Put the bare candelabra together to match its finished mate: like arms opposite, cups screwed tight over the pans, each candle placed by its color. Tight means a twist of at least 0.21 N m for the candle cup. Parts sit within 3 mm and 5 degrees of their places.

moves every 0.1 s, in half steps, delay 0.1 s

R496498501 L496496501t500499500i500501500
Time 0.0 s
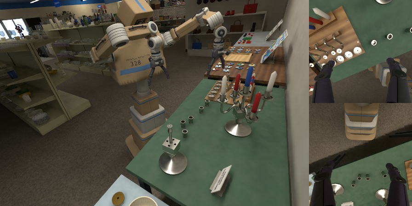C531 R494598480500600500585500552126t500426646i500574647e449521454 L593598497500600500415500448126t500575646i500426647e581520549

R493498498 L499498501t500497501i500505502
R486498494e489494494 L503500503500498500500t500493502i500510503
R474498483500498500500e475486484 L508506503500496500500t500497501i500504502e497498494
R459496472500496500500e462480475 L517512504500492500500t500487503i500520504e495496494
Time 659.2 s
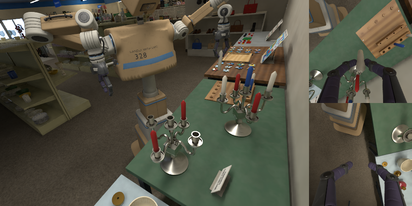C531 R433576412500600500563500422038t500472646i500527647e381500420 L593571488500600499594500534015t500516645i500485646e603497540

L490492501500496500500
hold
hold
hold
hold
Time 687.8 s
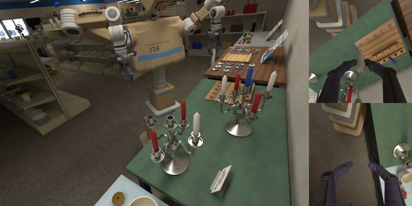C531 R451576441500600500563500422038t500472646i500527647e400500451 L590573508500600500590500543015t500517645i500485646e618491556

B529444500
B531440499
B532437499
B534434500
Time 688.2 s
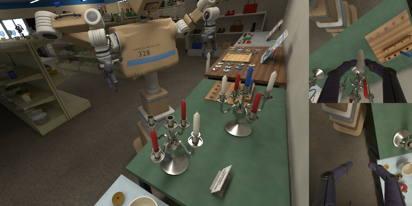C531 R435576420500600500562500422038t500472646i500527647e385500431 L574573487500600500590500543015t500517645i500485646e602491536

B534433500
B534434500
B534434500
B533435500
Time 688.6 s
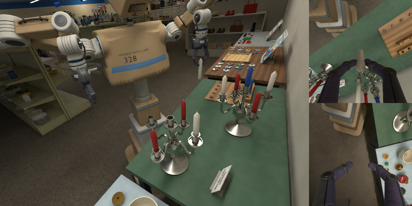C531 R416576395500600500563500422038t500472646i500527647e366500406 L555573462500600500590500543015t500517645i500485646e584491511

B532436499
L498498504 B531439499
B529444500
B527448500
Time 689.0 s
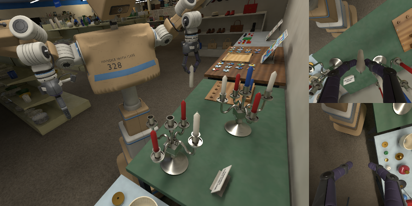C531 R398576372500600500562500422038t500472646i500527647e348500383 L537573439500600500590500543015t500517645i500485646e566491488

B524454500
B521459500
B518465500
B514472500
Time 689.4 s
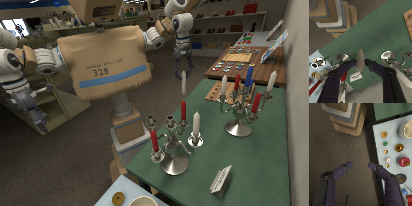C531 R386576355500600500562500422038t500472646i500527647e335500365 L525573422500600500590500543015t500517645i500485646e553491470

B510480500
B506488500
B503495500
hold
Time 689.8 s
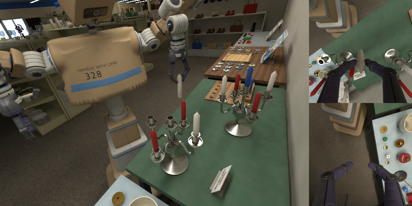C531 R381576348500600500562500422038t500472646i500527647e329500357 L520573416500600500590500543015t500517645i500485646e547491462

hold
hold
hold
L490496498500496500500
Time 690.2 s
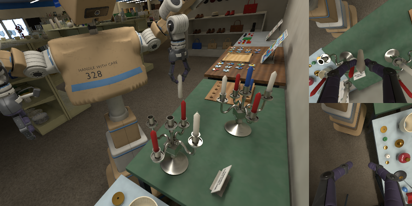C531 R381576349500600500562500422038t500472646i500527647e329500357 L520573416500600500590500543015t500517645i500485646e547491462

L481494493500492500500
L464492484500484500500
L448490474500476500500
L431488465500468500500
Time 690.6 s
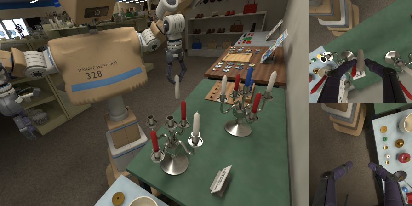C531 R381576349500600500562500422038t500472646i500527647e329500357 L515572413501600500587500550015t500517645i500485646e545489458

L421486460499464501500
L423486456499468501500e448480439
L428488452499470501500e445482439
L435490448499474501500e445490439
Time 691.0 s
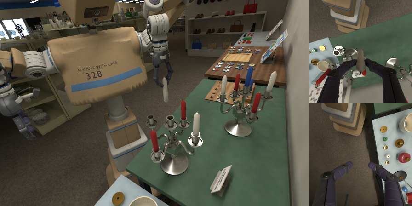C531 R381576348500600500562500422038t500472646i500527647e329500357 L500570404501600500573499569015t500517645i500485646e536485446

L442494444499480501500e448498442
L449496443499484501500
L452496444499484501500
L460502452499486501500
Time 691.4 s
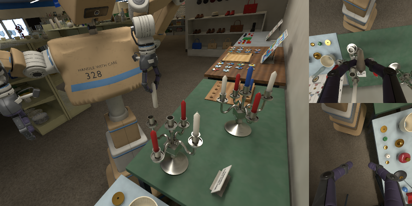C531 R381576348500600500562500422038t500472646i500527647e329500357 L488569392501600500562499579015t500517645i500485646e524483434

L471510467499490501500
L487518485
L496518496497498500500
L501514501
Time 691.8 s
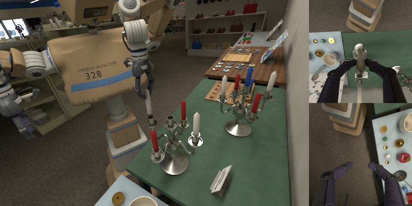C531 R381576348500600500562500422038t500472646i500527647e329500357 L482572385500600501557499582015t500517645i500485646e517486426

L501508504
hold
hold
hold
L501500501
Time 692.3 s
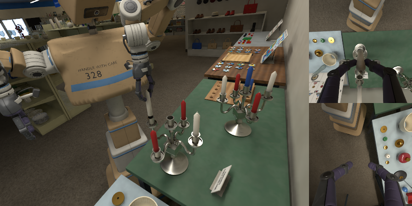C531 R381576348500600500562500422038t500472646i500527647e329500357 L482573385501600500556500583015t500517645i500485646e518487425

hold
L500502500
L500502500
L501504501
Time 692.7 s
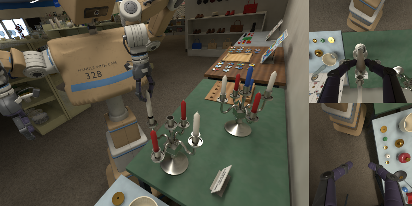C531 R381576348500600500562500422038t500472646i500527647e329500357 L482574385501600500556500583015t500517645i500485646e517487425

hold
L501504504
L500504503
L500504503
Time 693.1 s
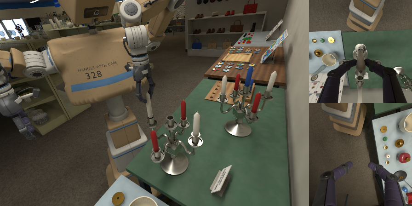C531 R381576348500600500562500422038t500472646i500527647e329500357 L482575385501600500556500583015t500517645i500485646e518488424

L500504503
L501506504
L501508504
L501506504
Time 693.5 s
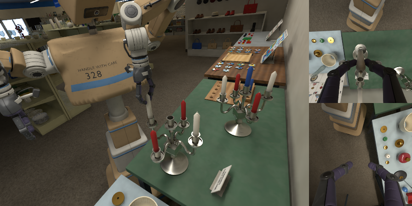C531 R381576348500600500562500422038t500472646i500527647e329500357 L482577384501600500556500583015t500517645i500485646e518489423

L501506504
L501506504
L500508503
L501506501
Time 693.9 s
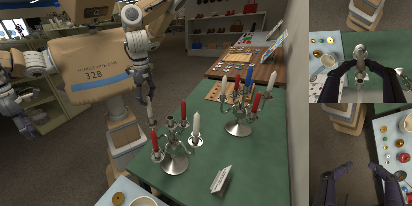C531 R381576348500600500562500422038t500472646i500527647e329500357 L482579385501600500556500583015t500517645i500485646e518490423

L503506503
L501506504
L501506504
L500506503
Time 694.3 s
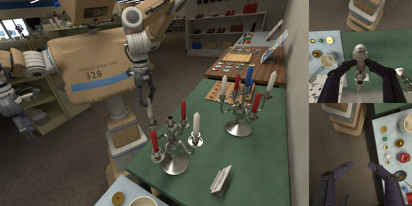C531 R381576348500600500562500422038t500472646i500527647e329500357 L482581385501600500556500583015t500517645i500485646e518491422

hold
L501502501
hold
L501502504
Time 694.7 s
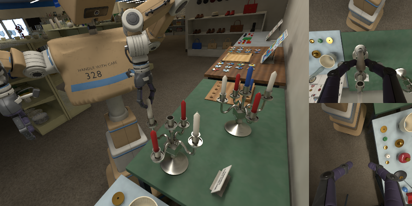C531 R381576348500600500562500422038t500472646i500527647e329500357 L482582384501600500556500583015t500517645i500485646e518492421

L501502504
L501502504
Le494498500
L500498503
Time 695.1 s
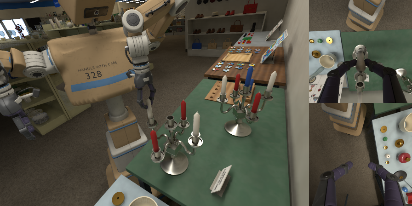C531 R381576348500600500562500422038t500472646i500527647e329500357 L482582385501600500556500583015t500517645i500485645e519492421

hold
hold
L503498503
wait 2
Lt500493498i500509497
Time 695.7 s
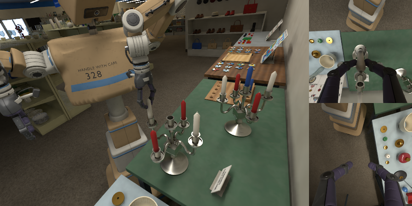C531 R381576348500600500562500422038t500472646i500527647e329500357 L482582384501600500556500583015t500517645i500485645e518491422

Lt500499500i500502500
Lt500502500i500498500
Lt500504500i500496500
Lt500507500i500493500
Lt500507500i500492500
Lt500504500
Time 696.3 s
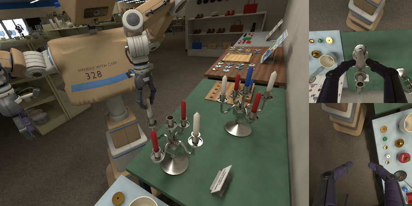C531 R381576348500600500562500422038t500472646i500527647e329500357 L482582384501600500556500583026t500523646i500480646e518491422

hold
hold
L500498503
hold
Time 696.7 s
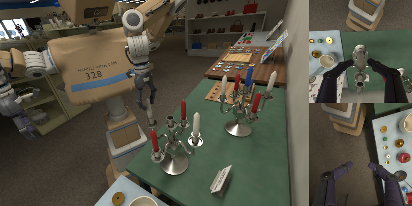C531 R381576348500600500562500422038t500472646i500527647e329500357 L482582384501600500556500583033t500525646i500475646e518491422

hold
L501494504t500501500i500499500
L501488504t500503500i500497500
L501476504
L500464503
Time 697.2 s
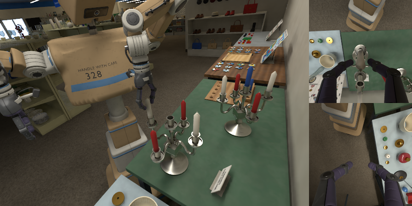C531 R381576348500600500562500422038t500472646i500527647e329500357 L482581385501600500556500583035t500526646i500474646e518491422

L500450503
L501442504
L511446512500506500500
L523458517500516500500
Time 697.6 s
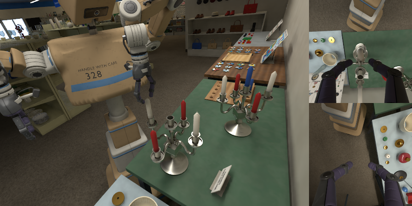C531 R381576348500600500562500422038t500472646i500527647e329500357 L482571385500600499557500582039t500528646i500472646e517485427

L541476528500526500500
L553490533500532500500
L557498537501534499500
L559500539501536499500
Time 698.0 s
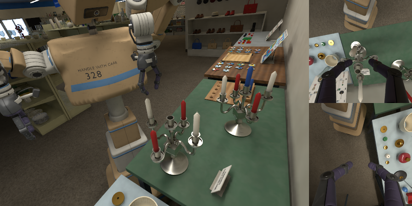C531 R381576348500600500562500422038t500472646i500527647e329500357 L489567389500600499569501572039t500528646i500472646e523483433

L557500540501536499500
L559498541500538500500
L557498540500536500500
L557500537501536499500
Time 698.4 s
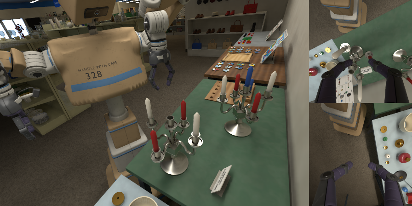C531 R381576348500600500562500422038t500472646i500527647e329500357 L501567397500600499586500552039t500528646i500472646e532484442

L559500536501536499500e527502543
L559500539501536499500e527502545
L559498539500536500500e526506547
L557498540501536499500
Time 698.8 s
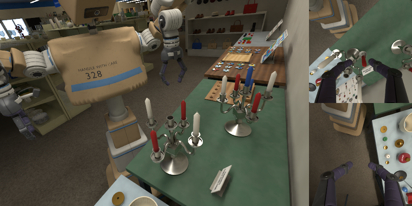C531 R381576348500600500562500422038t500472646i500527647e329500357 L514567404500600499596500528039t500528646i500472646e539485452

L549498534501532499500
L537498526501526499500
L523500517499516499500
L515498511499510499500
